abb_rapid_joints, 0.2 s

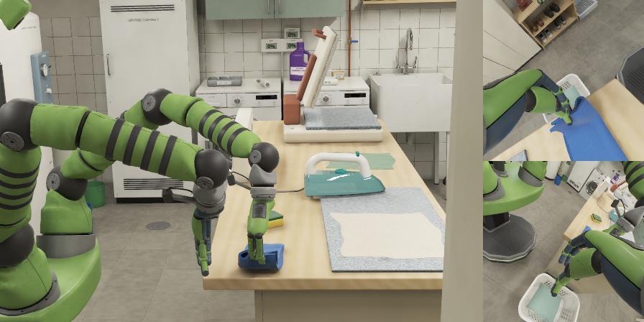R joints 34 19 27 92 3 77 -106, 540 -358 1029, 1 -9 -100, -14 99 -9, 50, tips 15 8 146, 23 73 144, 6 73 144. L joints -27 54 4 67 -6 61 -63, 645 -88 937, 3 33 -94, 8 94 33, 3, tips 14 -27 147, 23 -43 144, 5 -47 144. Torso joints 406. Camera 713 -1742 1621, -6 97 -25, 100 6 -3
T_ROB_R: MoveAbsJ [34.1,18.6,27.1,92.2,2.7,77.0,-105.7], vmax, fine, tool0;
T_ROB_R: g_MoveTo 50.2;
T_ROB_R: Set_thumb [15.0,8.0,146.1];
T_ROB_R: Set_index [23.1,73.1,143.8];
T_ROB_R: Set_middle [6.4,73.5,143.6];
T_ROB_L: MoveAbsJ [-26.7,54.4,4.0,67.1,-5.6,60.6,-62.8], vmax, fine, tool0;
T_ROB_L: g_MoveTo 3.2;
T_ROB_L: Set_thumb [14.4,-26.7,147.4];
T_ROB_L: Set_index [22.5,-43.2,144.0];
T_ROB_L: Set_middle [5.1,-46.5,144.4];
Set_torso [405.5];

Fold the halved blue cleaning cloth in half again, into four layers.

T_ROB_R: g_MoveTo 50.4;
T_ROB_R: Set_thumb [15.1,8.3,145.6];
T_ROB_R: Set_index [23.0,73.0,143.7];
T_ROB_R: Set_middle [6.3,72.8,143.6];
T_ROB_L: MoveAbsJ [-20.4,49.5,8.0,71.5,-1.4,58.9,-68.3], vmax, fine, tool0;
T_ROB_L: g_MoveTo 0.0;
T_ROB_L: Set_thumb [17.3,-66.7,140.9];
T_ROB_L: Set_index [16.3,-20.8,130.4];
T_ROB_L: Set_middle [5.0,-33.0,136.5];
